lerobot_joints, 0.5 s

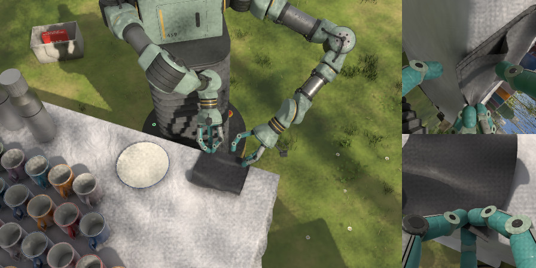R joints 98 -19 -137 117 -163 102 68, 428 34 30, 71 -10 -69, -46 -81 -36, 1, tips 0 -9 144, 8 2 144, -8 4 144. L joints 66 58 -101 107 -73 19 2, 471 143 17, 28 -76 -58, 91 2 41, 65, tips 0 41 147, 35 -20 147, -35 -20 147. Torso joints 277. Camera 1193 -53 1278, -56 4 -83, 15 99 -5
{"right_j1.pos": 98.4, "right_j2.pos": -18.8, "right_j3.pos": -137.4, "right_j4.pos": 117.2, "right_j5.pos": -163.1, "right_j6.pos": 101.8, "right_j7.pos": 68.4, "right_grip.pos": 1, "right_thumb_x.pos": 0.0, "right_thumb_y.pos": -9.1, "right_thumb_z.pos": 143.9, "right_index_x.pos": 7.5, "right_index_y.pos": 2.4, "right_index_z.pos": 143.5, "right_middle_x.pos": -8.1, "right_middle_y.pos": 4.0, "right_middle_z.pos": 144.0, "left_j1.pos": 66.3, "left_j2.pos": 57.6, "left_j3.pos": -100.8, "left_j4.pos": 106.8, "left_j5.pos": -72.6, "left_j6.pos": 18.9, "left_j7.pos": 2.3, "left_grip.pos": 46, "left_thumb_x.pos": 0.0, "left_thumb_y.pos": 40.7, "left_thumb_z.pos": 146.7, "left_index_x.pos": 35.0, "left_index_y.pos": -20.2, "left_index_z.pos": 146.5, "left_middle_x.pos": -35.2, "left_middle_y.pos": -20.3, "left_middle_z.pos": 146.7, "t1.pos": 276.9}

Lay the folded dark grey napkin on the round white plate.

{"right_j1.pos": 98.4, "right_j2.pos": -18.8, "right_j3.pos": -137.4, "right_j4.pos": 117.2, "right_j5.pos": -163.1, "right_j6.pos": 101.8, "right_j7.pos": 68.3, "right_grip.pos": 17, "right_thumb_x.pos": 0.0, "right_thumb_y.pos": 12.5, "right_thumb_z.pos": 129.3, "right_index_x.pos": -20.1, "right_index_y.pos": -11.1, "right_index_z.pos": 120.2, "right_middle_x.pos": 20.3, "right_middle_y.pos": -11.8, "right_middle_z.pos": 119.9, "left_j1.pos": 67.2, "left_j2.pos": 55.8, "left_j3.pos": -101.0, "left_j4.pos": 105.4, "left_j5.pos": -72.9, "left_j6.pos": 19.1, "left_j7.pos": 3.5, "left_grip.pos": 46, "left_thumb_x.pos": 0.0, "left_thumb_y.pos": 40.7, "left_thumb_z.pos": 146.7, "left_index_x.pos": 35.6, "left_index_y.pos": -20.4, "left_index_z.pos": 146.5, "left_middle_x.pos": -35.1, "left_middle_y.pos": -20.2, "left_middle_z.pos": 146.7, "t1.pos": 276.9}
